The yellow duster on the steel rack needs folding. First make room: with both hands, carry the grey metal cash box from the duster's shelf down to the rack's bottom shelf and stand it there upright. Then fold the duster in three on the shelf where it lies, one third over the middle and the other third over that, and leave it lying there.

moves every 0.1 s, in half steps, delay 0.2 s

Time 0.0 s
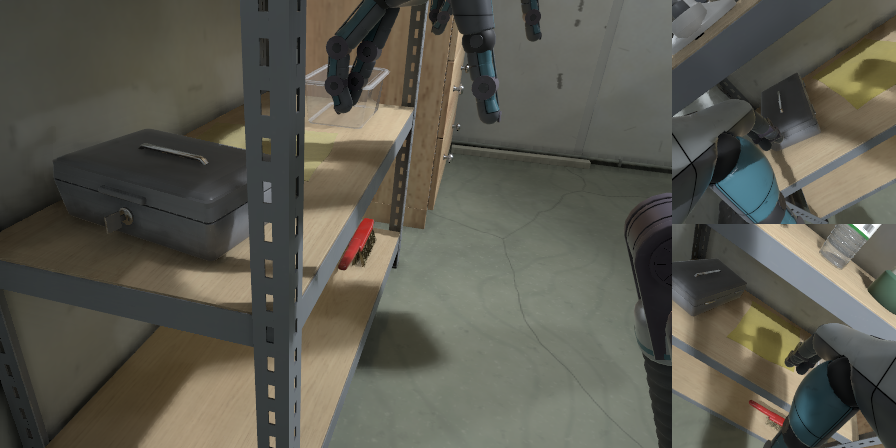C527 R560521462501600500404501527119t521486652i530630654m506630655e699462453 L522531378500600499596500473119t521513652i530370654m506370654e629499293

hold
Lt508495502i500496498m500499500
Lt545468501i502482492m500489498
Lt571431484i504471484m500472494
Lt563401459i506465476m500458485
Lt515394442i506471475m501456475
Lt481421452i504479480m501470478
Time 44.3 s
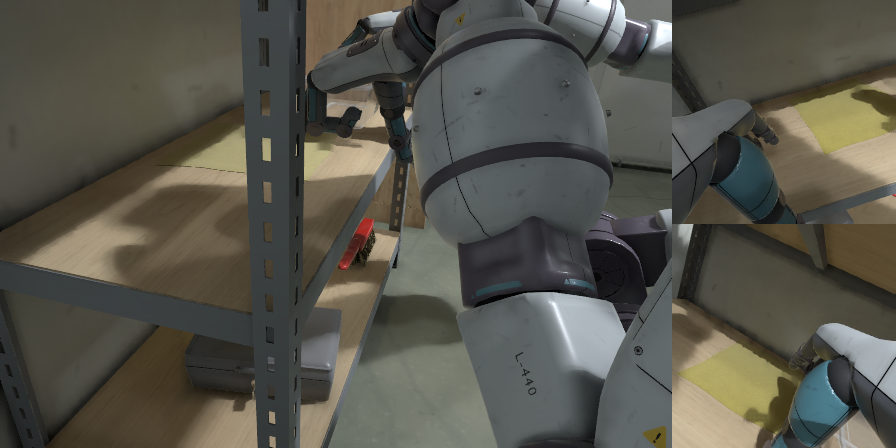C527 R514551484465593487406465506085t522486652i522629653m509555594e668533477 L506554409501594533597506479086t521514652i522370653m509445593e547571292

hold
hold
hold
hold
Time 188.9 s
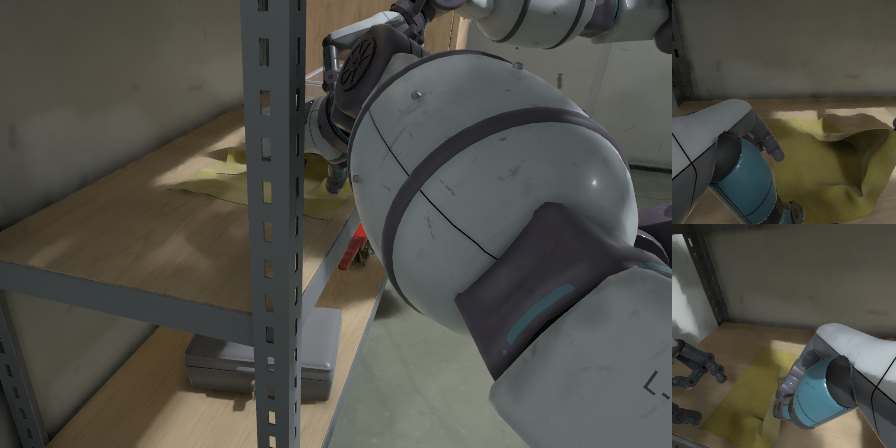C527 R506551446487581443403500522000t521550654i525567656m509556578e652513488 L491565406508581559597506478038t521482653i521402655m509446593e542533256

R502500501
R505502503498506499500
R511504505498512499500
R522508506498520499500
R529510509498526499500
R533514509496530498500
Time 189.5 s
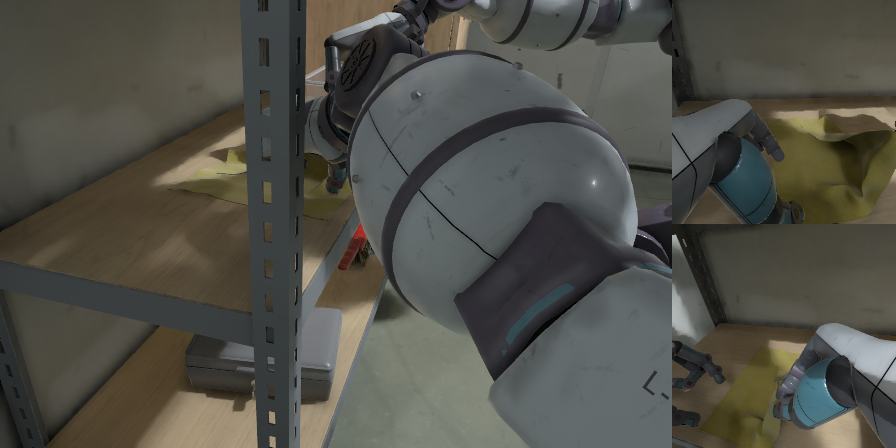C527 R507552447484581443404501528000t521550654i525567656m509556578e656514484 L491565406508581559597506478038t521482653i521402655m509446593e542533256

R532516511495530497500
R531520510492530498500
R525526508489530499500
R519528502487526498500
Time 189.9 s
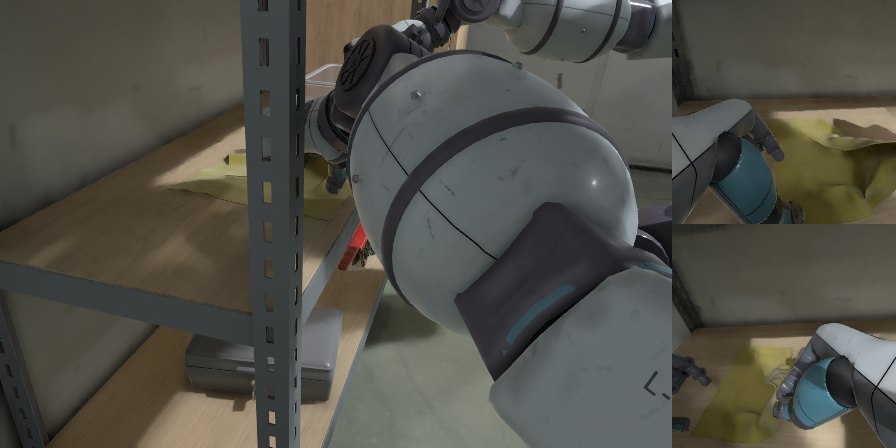C527 R512554449475579445410503544000t521550654i525566656m509556578e664518473 L491565406508581559597506478038t521482653i521402655m509446593e542533256

R514528498488522497500
R504524487491512491500 L500500500
R493518472498502486500
R482512463503492479500
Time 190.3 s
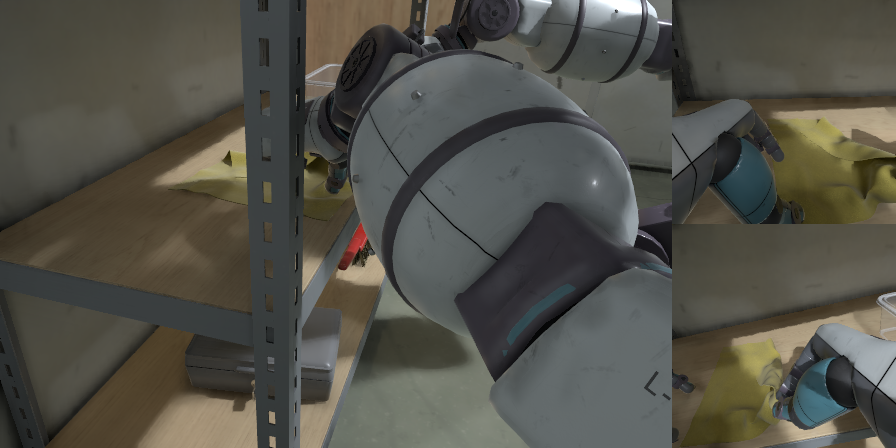C527 R517560449465575443421510561000t522550654i525566656m509556578e671524457 L491565406508581559597506478038t521482653i521402655m509446593e542533256

R481510457508488475500
R481508457512484475500
R482508460515484478500
R483510467519484483500
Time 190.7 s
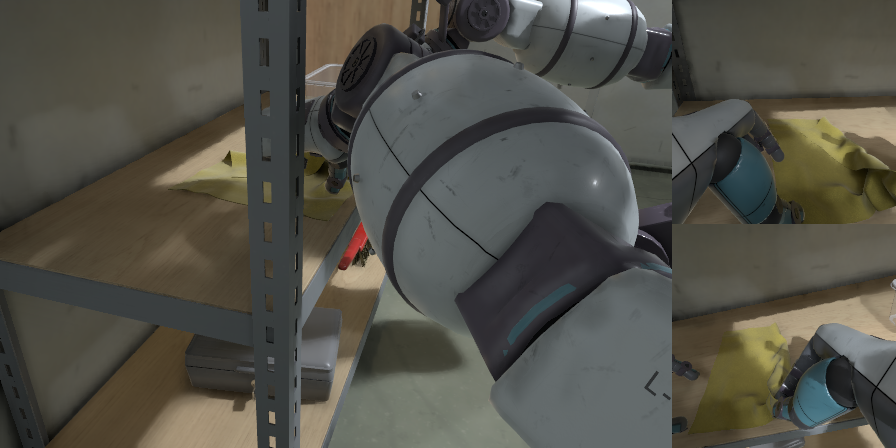C527 R515563443477579444421518558000t522550654i525566656m509556578e663528459 L491565406508581559597507478038t521482653i521402655m509446593e542533256

R484512472522484486500
R487512476525484490500
R487512476525484490500
R488512474525484490500
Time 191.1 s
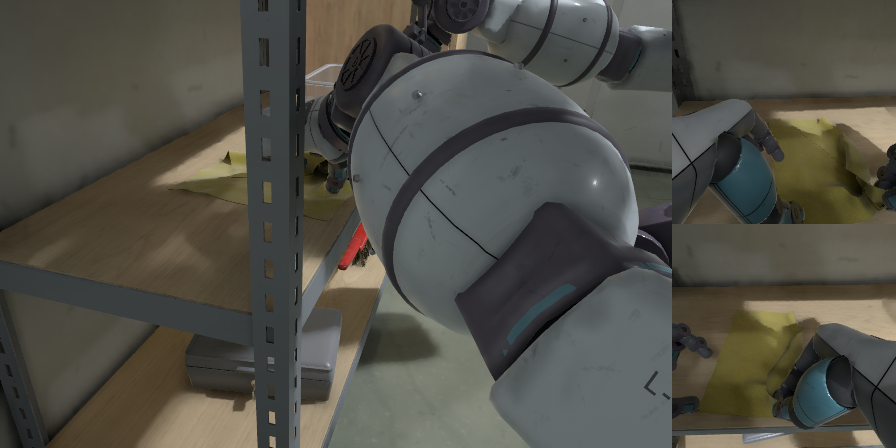C527 R512565436493588453417521552000t522550654i525566656m509556578e651531464 L491565406508581559597507478038t521482653i521402655m509446593e542533256

R486514473526484488500
R486514473525484490500
R487514476525484490500
R492510480520486492500
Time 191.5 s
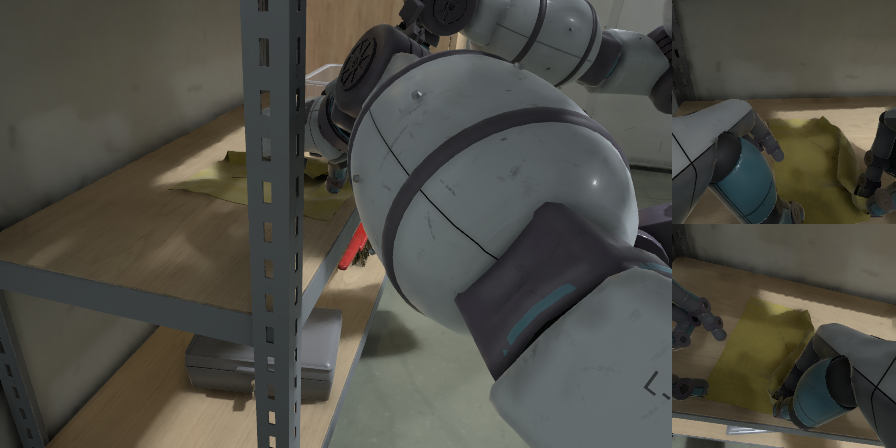C527 R510569431506596472412518545000t522550654i525567656m509556578e637535466 L491565406508581559597507478038t521482653i521402655m509446593e542533256

R494506486512492494500
R496502494505496498500
hold
R500500500
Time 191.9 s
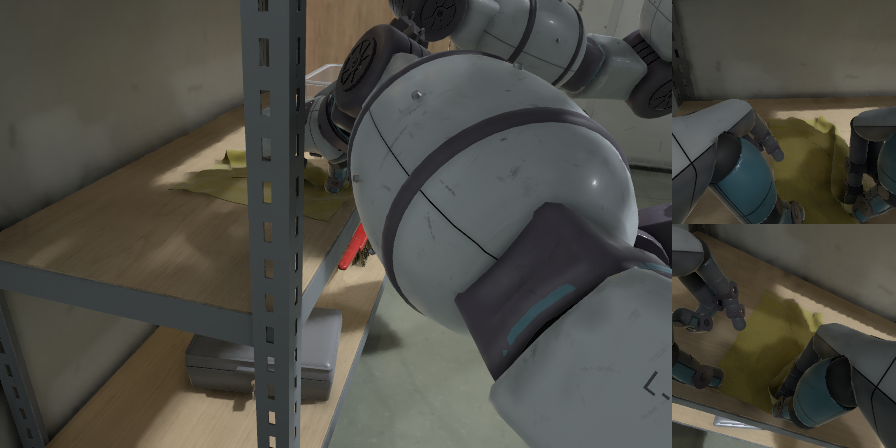C527 R508571428512598484410517540000t521551654i525567656m509556578e632536466 L491565406508581559597507478038t521482653i521402655m509446593e542533256

hold
R501502498
L500502500
R500504500e503486499 Le504488502
Re505476498 L502502501e508478502
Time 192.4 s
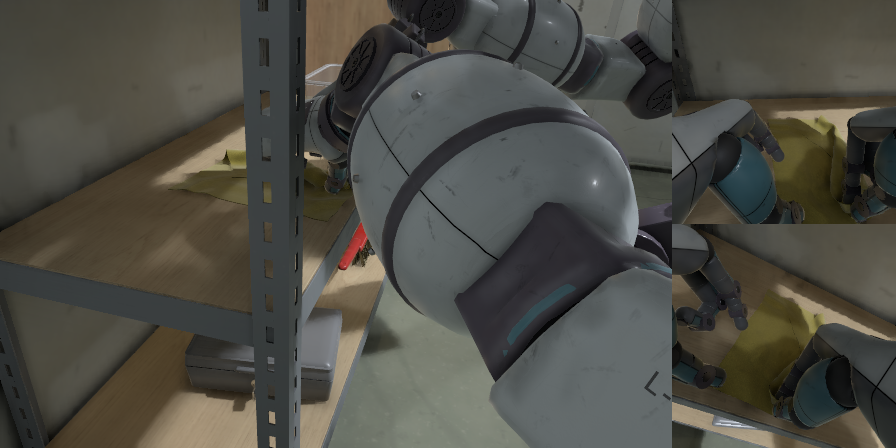C527 R508571428512598485410517539000t521551654i525567656m509556578e631536466 L491565406508581559597507478038t521482653i521402655m509446593e542533256

Re507468495 Le512470503
Re509468491 Le514470502
Re509464491 Le514466502
Re508462493 Le513464504
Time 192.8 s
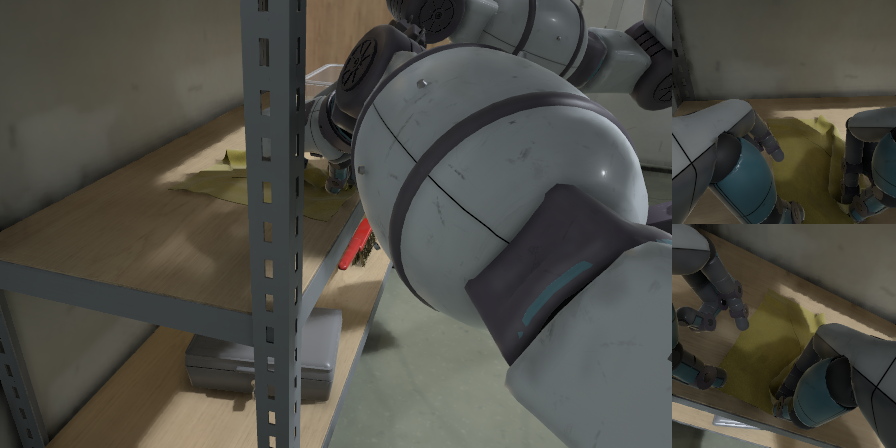C527 R508571428512598485410517539000t521551654i525567656m509556578e632532465 L491565406508581559597507478038t521482653i521402655m509446593e543529257

R500500500e508464493 Le512464503
Re506468492 L500500500e511468505
R500500500e505472494 Le511474505
R500498500e503478495 Le507480503
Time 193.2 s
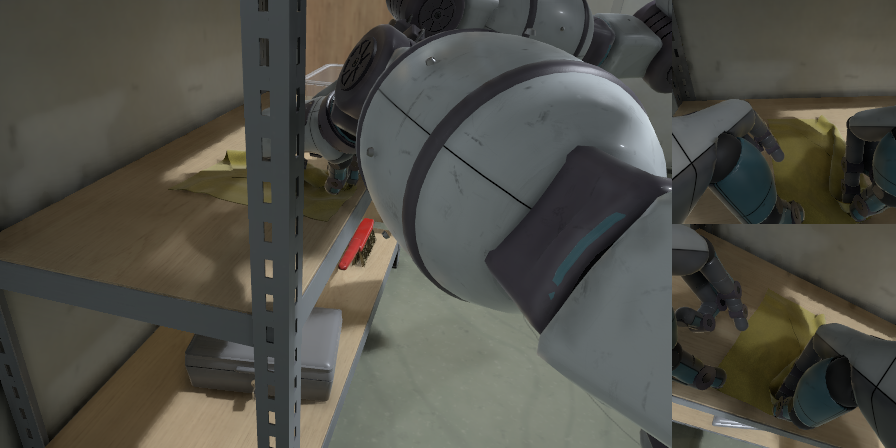C527 R508571428512598485410517539000t521551654i525567656m509556578e634523463 L491565406508581559597507478038t521482653i521402655m509446593e546521257

R500498500e502488496 L500498500
Re501496498 L500498500
hold
hold
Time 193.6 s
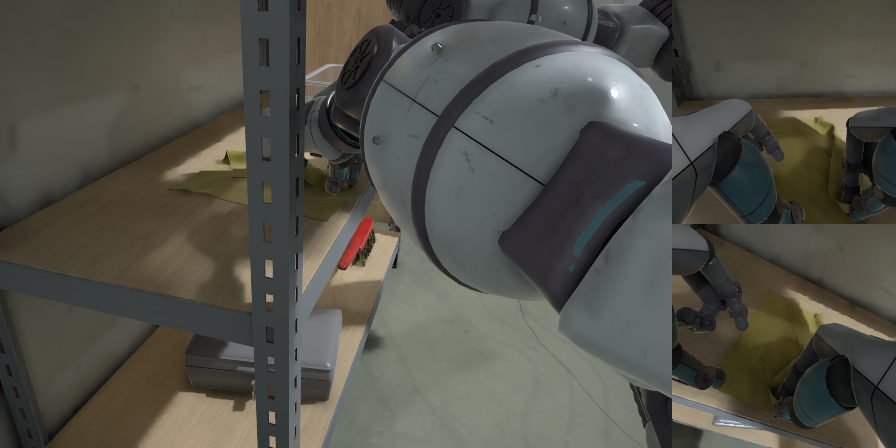C527 R508571428512598485410517539000t521551654i525567656m509556578e635520463 L491565406508581559597506478038t521482653i521402655m509446593e547518258

hold
R500494504497500501500
R502486510494500504500
R507478517489502508500
R509472522487502514500
R509466527484502515500
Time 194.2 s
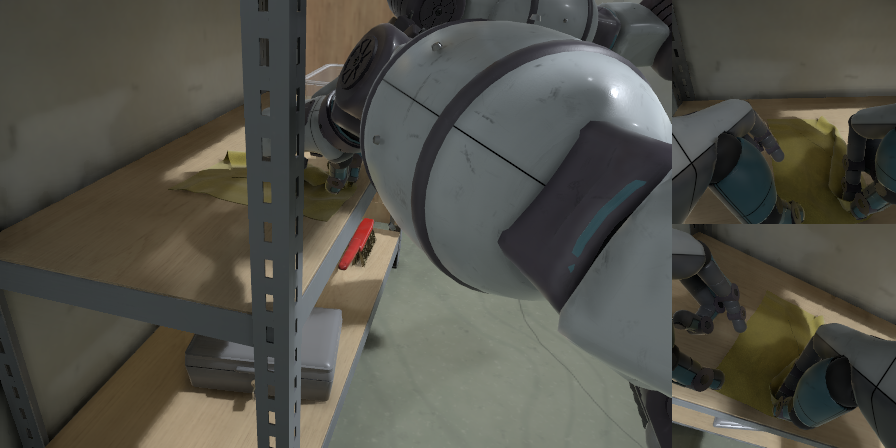C527 R508569429510598482409517539000t521551654i525567656m509556578e637519465 L491565406508581559597506478038t521482653i521402655m509446593e547518258

R508462526481502515500
R505462522479502516500
R501462516476500517500
R498462514475498519500
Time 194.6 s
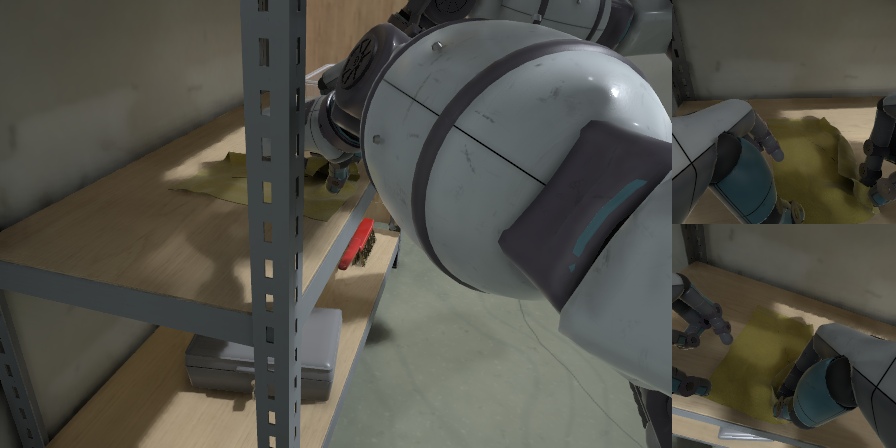C527 R509562433500596471409512539000t521550654i525566656m509556578e646513470 L491565406508581559597506478038t521482653i521402655m509446593e547518258

R496464513477498520500
R497472510481498515500
R499480506489500510500
R498490504
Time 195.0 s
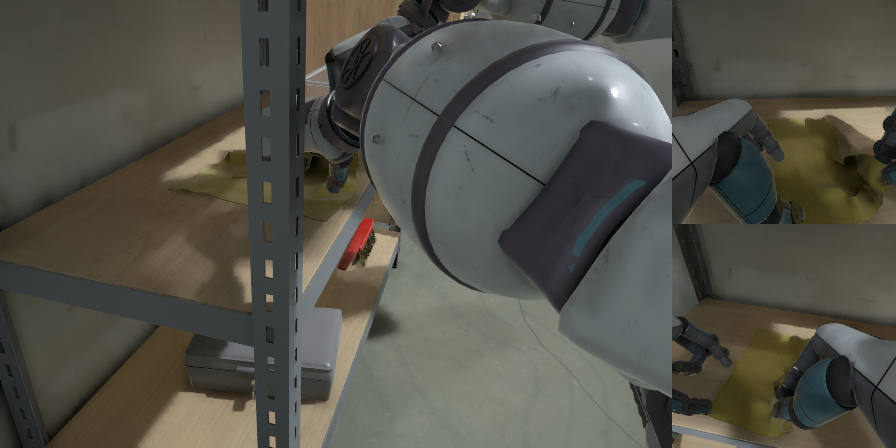C527 R508555435490590457407507537000t521550654i525566656m509556578e651509474 L491565406508581559597506478038t521482653i521402655m509446593e547518258

R500496500497500501500
hold
R500502500499500502500
hold
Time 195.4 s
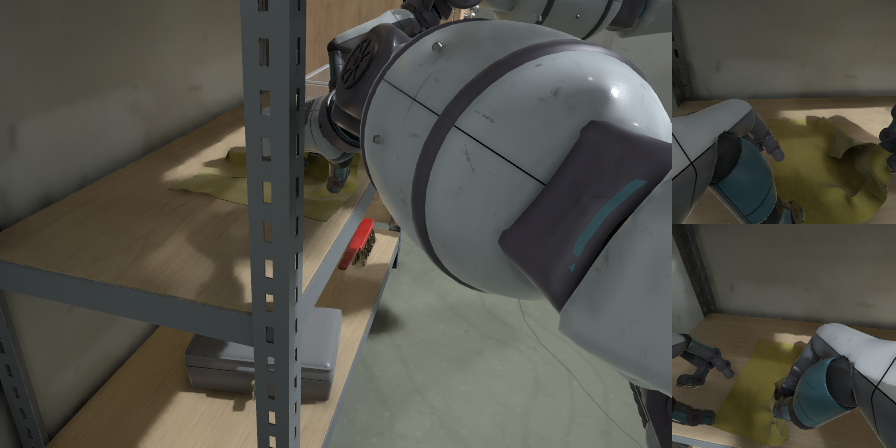C527 R508552436486587452407505536000t521550654i525566656m509556578e653507476 L491565406508581559597506478038t521482653i521402655m509446593e547518258

R500500500
hold
hold
hold
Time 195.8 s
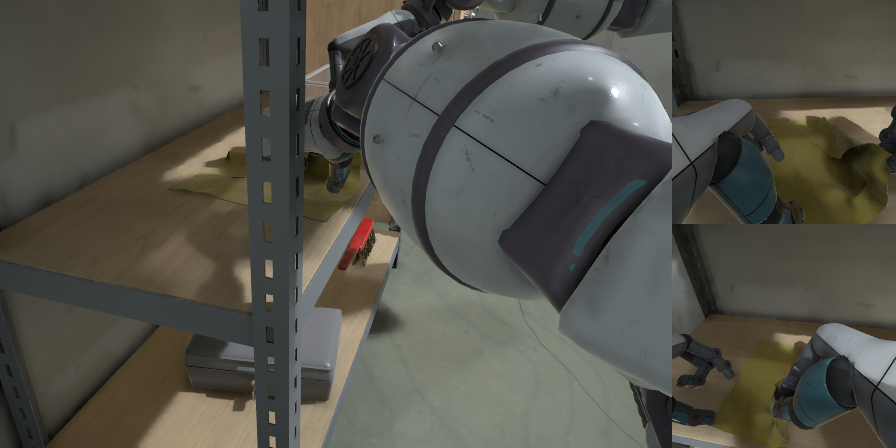C527 R508552436485586452407504536000t521550654i525566656m509556578e654507475 L491565406508581559597507478038t521482653i521402655m509446593e547518258

Le481490498
Le460478492
L499500502e444470491
Le444470493
Le444468493
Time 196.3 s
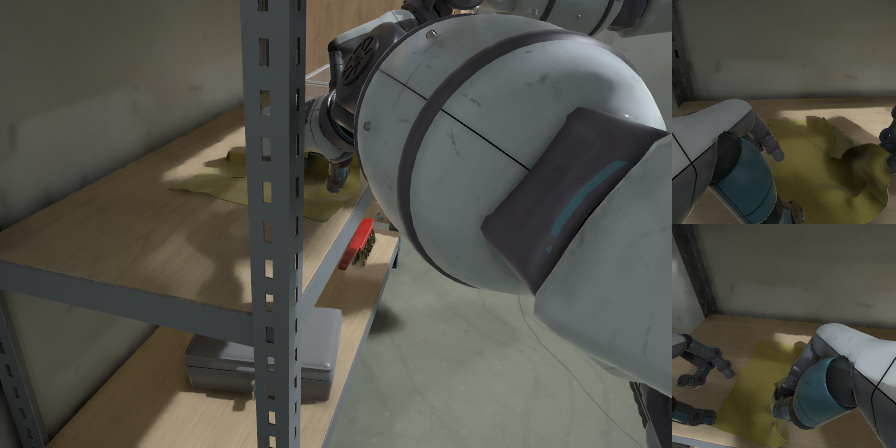C527 R508552436485586452407504536000t521550654i525566656m509556578e654506475 L491565406507581559597507479038t521482653i521402655m509446593e543516257

Le445468494
L501500498e453470495
hold
hold
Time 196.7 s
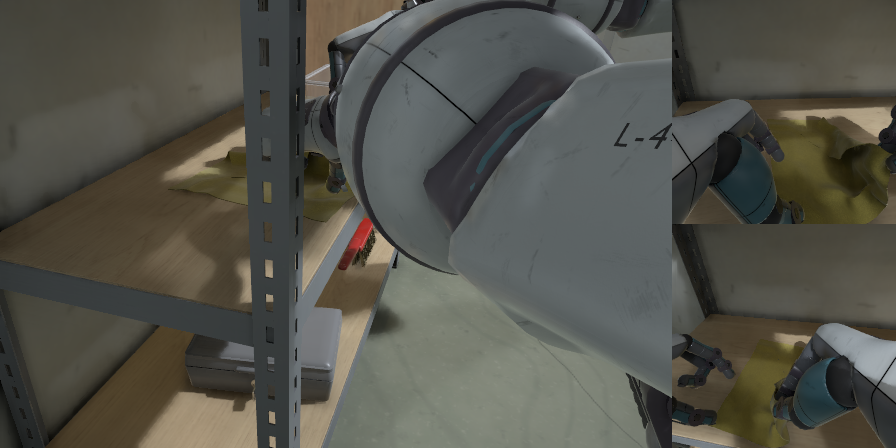C527 R508552436485586452407504536000t521550654i525566656m509556578e654506475 L491565406507581559598507479038t521482653i521402655m509446593e532510256

L500500500
hold
hold
L496502503500496500500t500497500i500502500
R503498499499498502500 L491504509502492501500t500493500i500505500
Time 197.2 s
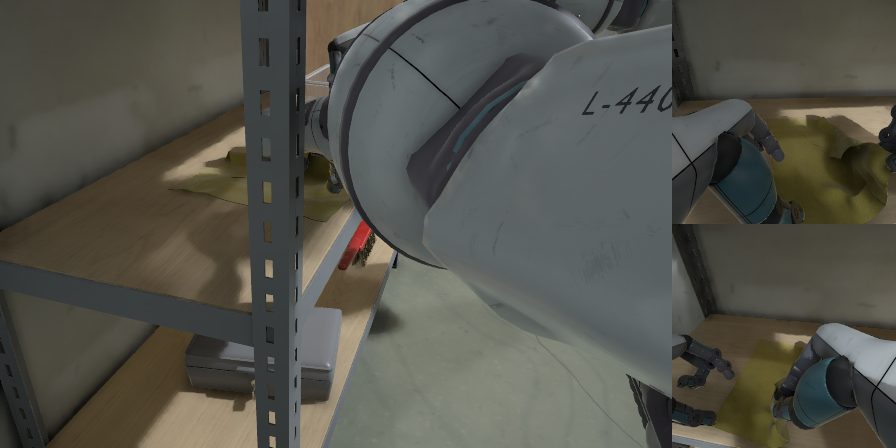C527 R508552436485586452407504536000t521550654i525566656m509556578e654506475 L491565406507581559597507479038t521482653i521402655m509446593e529508255

R507498499501496503500 L484506515504484502500t500490500i501509500
R509498500502494505500 L479506521505476503500t500496500i500505500
R509498500501492507500 L477510524505472503500t500497500i500506500e541544544
R509496500501492507500 L474512525505470503500t500497500i500505500e540542550
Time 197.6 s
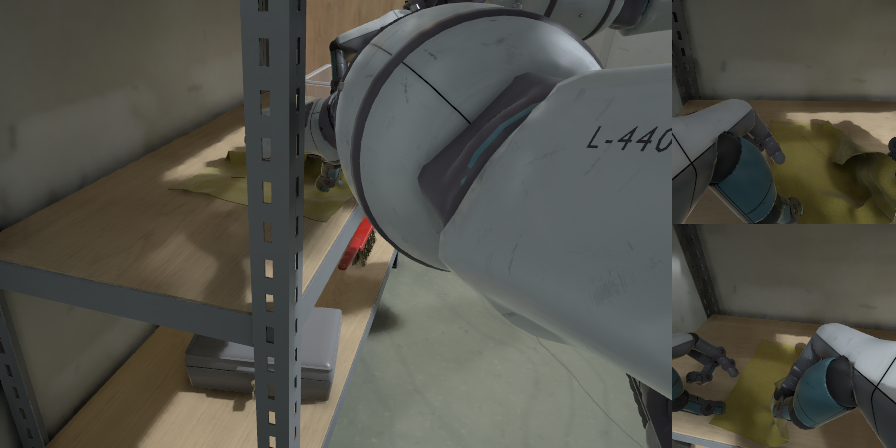C527 R509552436485586452406502534000t521550654i525566656m509556578e655505476 L488566408501579561599508489026t521474653i522409655m509446593e534513260

R509496500501492507500 L472512526505470503500e543542554
R509496500499494506500 L474510525505470503500t501500500e546540558
R509498500500494504500 L474510525506470505500t501495499i501506499m500500499e542538560
R507498499500494504500 L477510524505472504500t500501500i500501500m499500500
